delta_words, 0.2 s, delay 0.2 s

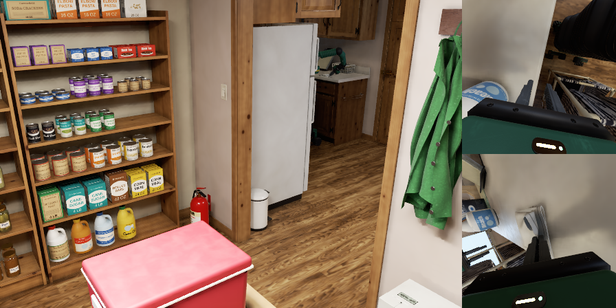R 1327 902 5554, -47 62 63, 36 79 -50, 4. L 1002 786 5846, 0 100 0, -83 0 -56, 30. Base. Camera 944, 0 34 94, 100 1 0

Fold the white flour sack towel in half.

R up 1 away 2 open 1 L right 0 tipaway 0 B500500500
